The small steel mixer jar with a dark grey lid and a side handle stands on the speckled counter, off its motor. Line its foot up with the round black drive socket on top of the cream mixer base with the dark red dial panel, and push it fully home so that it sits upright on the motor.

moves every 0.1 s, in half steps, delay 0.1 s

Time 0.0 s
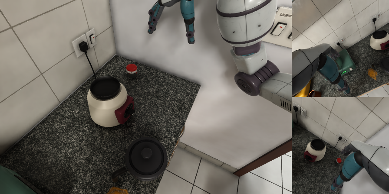C551 R523565375500600500412500547119t521487652i530630654m506630655e612603363 L472548234500600500588500453119t521514652i530370654m506370654e478565133

hold
Rt500498500i500503499m500501500
Rt500490496i500512494m500507496
Rt499481490i500521488m500514491
Rt500476483i500524481m500524483
Rt501480484i500521481m500523482
Rt500488488m500514487
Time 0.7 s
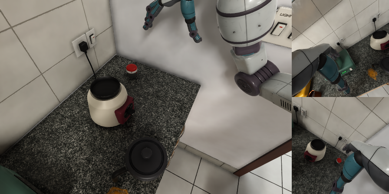C551 R523565375500600500412500547119t521464639i530652641m506650641e612603363 L472548234500600500588500453119t521514652i530370654m506370654e478565133

Rm500506493
Rt500498497i500502498
Rt500500499i500499500m500501500
R493510490494500505500t500504503i500495504m500496504e512506501
R482526475483498512500t500507508i500492508m500492508e533512505
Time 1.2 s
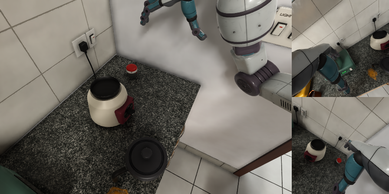C551 R523565374499600500412500547119t521456630i530659631m506660632e612603363 L472548234500600500588500453119t521514652i530370654m506370654e478565133

R477540464477498517500t500510510i500490510m500490510e550522504
R479546457471498519500t500511508i500489509m500489509e560528502
R481554452468498521500t500511507i500489508m500489508e556546493
R500500500500500500500t500508505i500494504m500494504
Rt500505503i500496503m500495503
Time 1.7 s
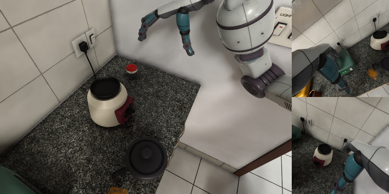C551 R518572367490599486411498546119t521472643i530643645m506644646e620607364 L472548233500600500588500453119t521514652i530370654m506370654e478565133

Rt500499501i500499500m501500500
R500500500t500492495i500498501m500499500
Rt500494496i500498501m500499501
Rt500498498i500497502m500497502
Rt500507503i500493503m500495502
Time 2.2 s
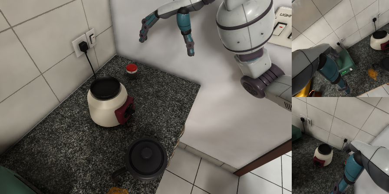C551 R518572367490598485411498546119t521469642i530640647m506641647e620607364 L472548234500600500588500453119t521514652i530370654m506370654e478565133

Rt500501500i500501500m500500501
R495500498498500501500t500503501m500502500
R462504480488500508500t500504502i500502499m500501500e499496503
R425508459474500516500t500510504i500495502m500497500e479508492
R406512448468500521500t500501501i500501500m500501500
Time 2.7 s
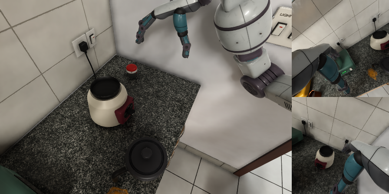C551 R513573364487597480411497546119t521475645i530638648m506640649e620607364 L473548234500600500588500453119t521514652i530370654m506370654e478565133

R404512447468500521500i500503499
R436510465478500514500
R476502485
hold
R504498500 L504496500
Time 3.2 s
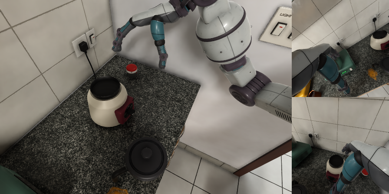C551 R497574354476589462411496546119t521476646i530640647m506641649e609613358 L472548234500600500588500453119t521514652i530370654m506370654e478565134

hold
L498502501
R498502501
R498500501 L500500500
hold
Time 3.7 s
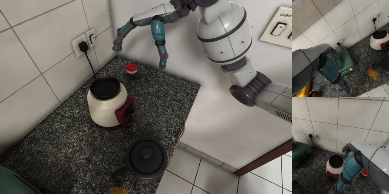C551 R497574354476589462411495546119t521475646i530640647m506641649e609613358 L472548234500600500588500453119t521514652i530370654m506370654e478565134

R500500500
hold
hold
R500518471494500507500
R503538442487498515500
R508558424481498517500
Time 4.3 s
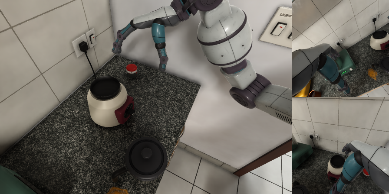C551 R497575352474588461412494546119t521475646i530640647m506641649e610615357 L472548234500600500588500453119t521514652i530370654m506370654e478565133

R513564422476498520500
R521572425471498519500
R532574433469498518500
R540578443466500517500e566608413
R544582452465500515500e570604403
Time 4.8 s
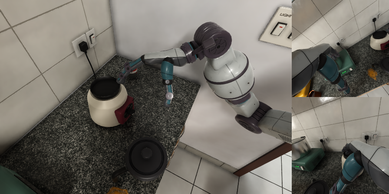C551 R502594330459569441413489548119t521475646i530640647m506641649e623641343 L472548234500600500588500453119t521514652i530370654m506370654e478565133

R545586458464500514500e575594399
R545586464466498513500e576584396
R548586470466498513500
R548586474464500512500
R541584479465500509500
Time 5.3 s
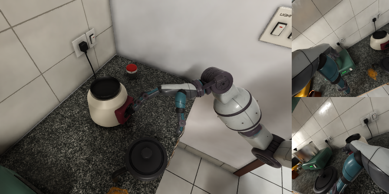C551 R513613321452545425414492550119t521475646i530640647m506641649e643666315 L472548234500600500588500453119t521514652i530370654m506370654e478565133

R534582483468500508500e548540402
R522572490475500507500e531530416
R514558492481500506500
R505532498488500503500
R501512497
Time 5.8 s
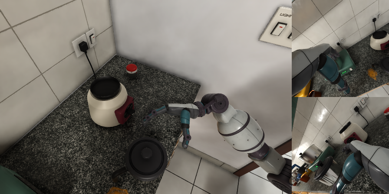C551 R521632316448519416415499552119t521475646i530640647m506641649e655676291 L472548234500600500588500453119t521514652i530370654m506370654e478565134

hold
hold
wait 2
R500498500
R502498499
hold
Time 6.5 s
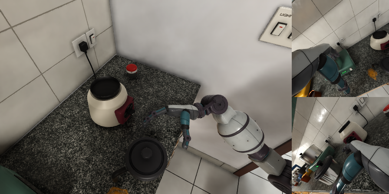C551 R521632316449518416415500552119t521475646i530640647m506641649e655676290 L472548234500600500588500453119t521514652i530370654m506370654e478565133

hold
hold
R483508472
R467516445500498500500
R455514428
R455510428
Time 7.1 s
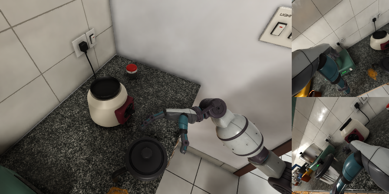C551 R518634310449518416414500552119t521475646i530640647m506641649e654677287 L473548234500600500588500453119t521514652i530370654m506370654e478565134

R459506433e493504490
R465502441e502498504
R471500454e494500496
R476500465
R487502480
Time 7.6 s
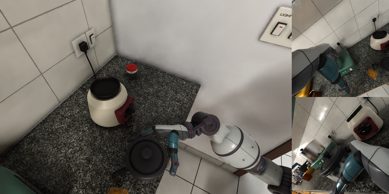C551 R508635295450518416414500551119t521475646i530640647m506641649e651678284 L473548234500600500588500453119t521514652i530370654m506370654e478565133

hold
hold
Rt500502501m500497501
R499498498t500506503m500493503
Rt500509505m500490505
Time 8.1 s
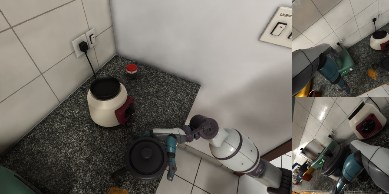C551 R506636291449518416414500551119t521476646i530641647m506641649e650679282 L473548234500600500588500453119t521514652i530370654m506370654e478565133

Rt500510506m500489505
Rt500509504m500496502
Rt500500499i500497501m500501499
Rt500509501i500491503m500497499
Rt500518503i500485505m500491501
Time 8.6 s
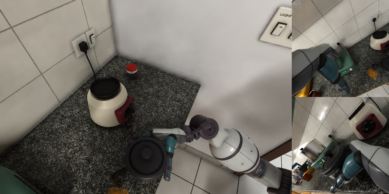C551 R506635291449518416414500551119t521484651i530641647m506633654e650679282 L473548234500600500588500453119t521514652i530370654m506370654e478565133

Rt501522503i500484505m500491501
hold
Rt501519503i500486505m500491502
hold
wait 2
R502498499
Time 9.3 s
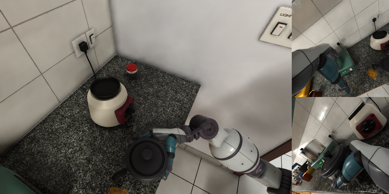C551 R505635291449518416414500552119t521492652i530634650m506629654e650679282 L472548234500600500588500453119t521514652i530370654m506370654e478565133

hold
R500494500
R500492500
R500488500
R499484503
R494466511500502500500
R487446525500504500500
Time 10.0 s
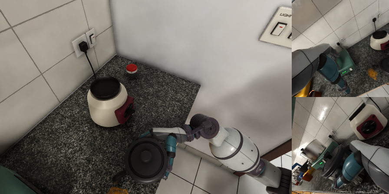C551 R505633291449518416414500551119t520492652i530633650m505629654e649678283 L472548234500600500588500453119t521514652i530370654m506370654e478565133

R482424534500504500500t504520503i499487503
R480410539501504502500e442486548
R477404546501506502500e433482552
R472404550500506500500e430476555
R469408553498506501500e430470560
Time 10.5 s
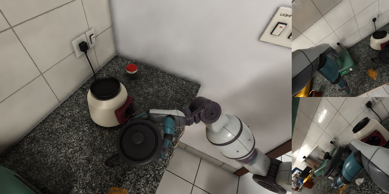C551 R500614300446518418416500555118t521493652i529633650m505630654e636675294 L472548234500600500588500453119t521514652i530370654m506370654e478565134

R465414559499508503500e432466559
R461424565501508502500e435464555
R459428571501508502500e436460553
R456438574500508500500t501518503m501490501e441458548
R455446577498510501500
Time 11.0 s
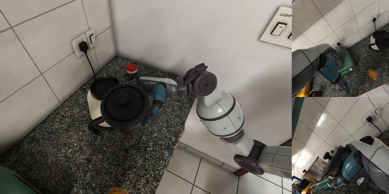C551 R490592317441517421420500559118t522493653i529633650m505630654e618665310 L472548234500600500588500453119t521514652i530370654m506370654e478565134

R451454581499512503500
R445466584501512502500
R444478586500512500500
R444492584498512501500
R450508575499512503500
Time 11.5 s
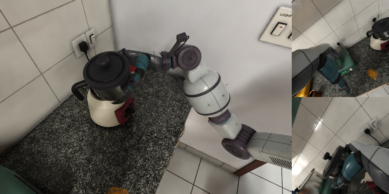C551 R476581339435516426425500566119t521492653i529633650m505630654e604654321 L472548234500600500588500453119t521514652i530370654m506370654e478565133

R456520563501512502500t501520503m502490501
R467524550500510500500
R479522536500508500500
R489516520
hold
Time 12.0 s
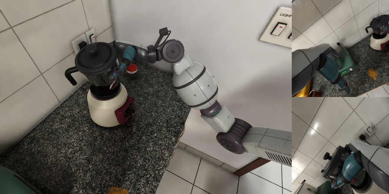C551 R465586355430515431430500571118t520493652i529633650m505630654e598649324 L472548234500600500588500453119t521514652i530370654m506370654e478565133

hold
hold
hold
R502500499493500508500
R503502497485500515500
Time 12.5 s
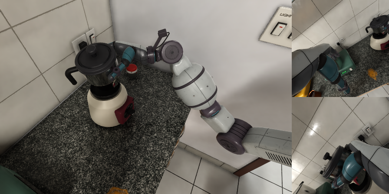C551 R465586356429515432431500572118t520493652i529633650m506630654e598649323 L472548234500600500588500453119t521514652i530370654m506370654e478565133

R505506496482500519500
R505504496481500517500e490526454
R504502498488500512500e491518469
R499498498
R500496500
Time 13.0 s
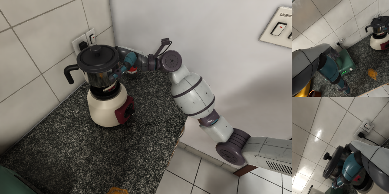C551 R466587355428497431431501572118t520493652i529633650m506630654e597655314 L472548234500600500588500453119t521514652i530370654m506370654e478565134

Rt503519503
hold
hold
R502496499
hold
hold
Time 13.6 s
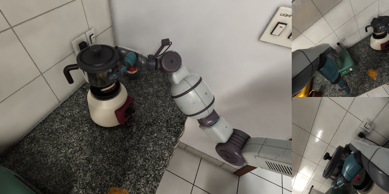C551 R465587355428496431431501572118t520493652i529633650m506630654e597655314 L472548234500600500588500453119t521514652i530370654m506370654e478565134

hold
R499502498
R499508498498500501500
R499516498
R500520500
R500520500
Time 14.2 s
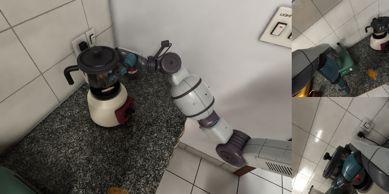C551 R465589355428496431431501572118t520493652i529633650m506630654e597656313 L472548234500600500588500453119t521514652i530370654m506370654e478565134

R500518500
R500516500
R502514499
R502510499
R499508498
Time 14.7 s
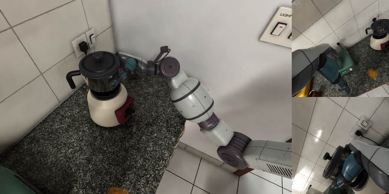C551 R465594355428495431431501572118t521493653i530633650m506630654e599658312 L472548234500600500588500453119t521514652i530370654m506370654e478565134

Rt502520503i498488504m500490501
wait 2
R497508499t500510502i499494502m500495501
Rt499500500i500499500m501500500
Rt499500500i500500499m500501500
Rt499500500i500500499m500501499
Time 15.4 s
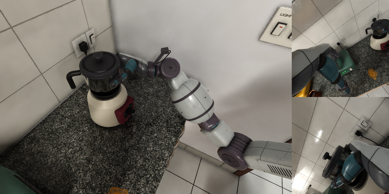C551 R466594355428495431431500572119t523492653i530634650m507631654e599658311 L473548234500600500588500453119t521514652i530370654m506370654e478565134

Rt499500500i500500499
Rt500500501i500501500m500501499
R500500500t500497500i500506497m500505497
Rt499490496i500511493m499508495
Rt498485492i499514490m499510493
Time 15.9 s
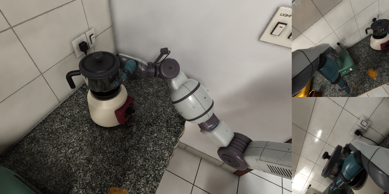C551 R465595355428495431431501572119t522487652i531637648m507634652e599658311 L473548234500600500588500453119t521514652i530370654m506370654e478565134

Rt499485492i499509493m499506496
Rt500495496i500504498m500502499
Rt501501500i500499501m500499501
Ri500498502
Ri500497502m500499501
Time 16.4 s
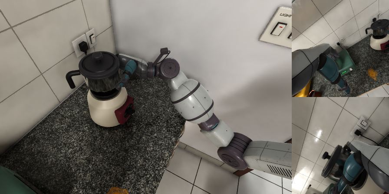C551 R465595355428495431431501572119t521474645i530649640m506642647e599658311 L473548234500600500588500453119t521514652i530370654m506370654e478565134

Ri500498502
Ri500498502
Ri500497502
Ri500497502
Ri500497502
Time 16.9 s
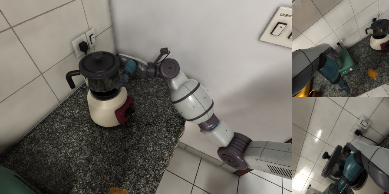C551 R465595355428495431431501572119t522475646i530646643m506641648e599658311 L472548234500600500588500453119t521514652i530370654m506370654e478565134

Ri500497502
Ri500497502
Ri500498502
R510498509
R527496525
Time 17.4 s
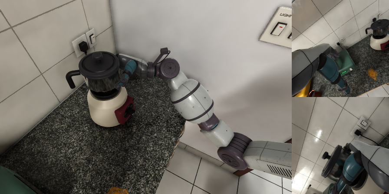C551 R465595355428495431431501572119t522475646i530641646m506641648e599658311 L472548234500600500588500453119t521514652i530370654m506370654e478565134

R544492544
R559488559
R565484563
R562482560
R554482552
